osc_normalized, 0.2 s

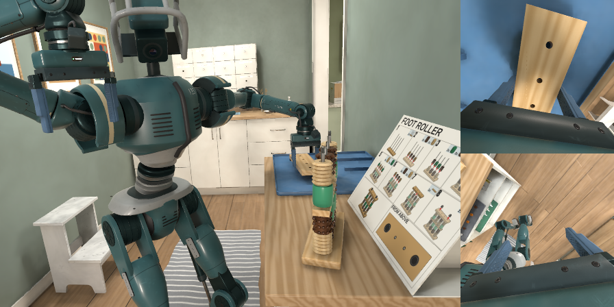R 259 -326 346, 0 0 -100, 0 -100 0, 110. L 247 520 44, 0 0 -100, -74 -67 0, 79. Base. Camera 841 -560 408, -66 71 -25, 74 67 -7

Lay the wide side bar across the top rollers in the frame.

[0.000, 0.000, 0.000, 0.000, 0.000, 0.000, -1.00, 0.015, -0.013, 0.214, 0.000, 0.000, 0.000, -0.26, 0.000, 0.000, 0.000]
